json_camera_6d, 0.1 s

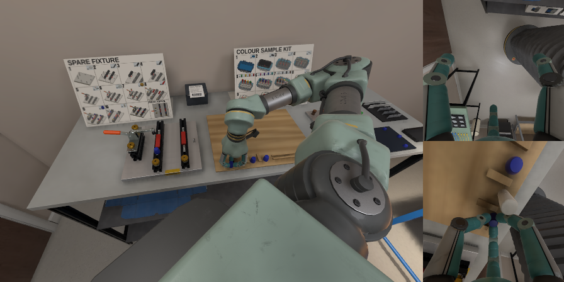R 78 83 620, 0 66 75, 2 75 -66, 14, tips 0 -14 146, 12 7 146, -15 8 147. L -437 221 109, 0 66 75, 73 -51 45, 142, tips 0 82 147, 71 -41 147, -71 -41 147. Base. Head -43 49. Camera 552, 0 -66 -75
{"right": {"position": [0.078, 0.083, 0.620], "rotation": [1.000, -0.016, 0.014, 0.021, 0.750, -0.661], "gripper": 0.014, "thumb": [0.000, -0.014, 0.146], "index": [0.012, 0.007, 0.146], "middle": [-0.015, 0.008, 0.147]}, "left": {"position": [-0.437, 0.221, 0.109], "rotation": [-0.679, -0.553, 0.482, 0.734, -0.512, 0.446], "gripper": 0.142, "thumb": [0.000, 0.082, 0.147], "index": [0.071, -0.041, 0.147], "middle": [-0.071, -0.041, 0.147]}, "base": [0.000, 0.000, 0.000], "head": [-0.744, 0.851]}

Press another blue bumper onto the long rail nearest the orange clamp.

{"right": {"position": [0.079, 0.083, 0.620], "rotation": [1.000, -0.016, 0.014, 0.021, 0.750, -0.661], "gripper": 0.000, "thumb": [0.000, 0.000, 0.139], "index": [-0.006, -0.004, 0.135], "middle": [0.004, -0.002, 0.135]}, "left": {"position": [-0.437, 0.221, 0.109], "rotation": [-0.679, -0.554, 0.482, 0.734, -0.512, 0.446], "gripper": 0.142, "thumb": [0.000, 0.082, 0.147], "index": [0.071, -0.041, 0.147], "middle": [-0.071, -0.041, 0.147]}, "base": [0.000, 0.000, 0.000], "head": [-0.744, 0.851]}
